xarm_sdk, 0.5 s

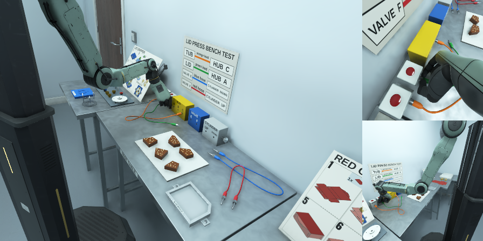R 656 -107 34, 50 16 -85, -40 -83 -39, 0, tips 20 42 129, 24 67 132, 8 54 76, -14 51 67. Base. Camera -461 -766 641, 79 38 -49, 48 -88 8
arm.set_servo_cartesian([656.5, -106.9, 33.7, -155.5, -20.8, -34.7])
arm.set_gripper_position(0)
arm.move_thumb(20.5, 42.1, 128.8)
arm.move_index(24.3, 67.4, 132.2)
arm.move_middle(8.4, 53.7, 76.2)
arm.move_ring(-13.8, 51.5, 67.3)
base.move(0.0, 0.0, 0.0)

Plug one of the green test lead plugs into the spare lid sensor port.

arm.set_servo_cartesian([662.3, -109.0, 35.7, -155.4, -20.9, -34.6])
arm.move_thumb(27.2, 68.9, 111.8)
arm.move_index(31.3, 40.4, 111.2)
arm.move_middle(8.4, 53.7, 76.1)
arm.move_ring(-13.9, 51.5, 67.2)
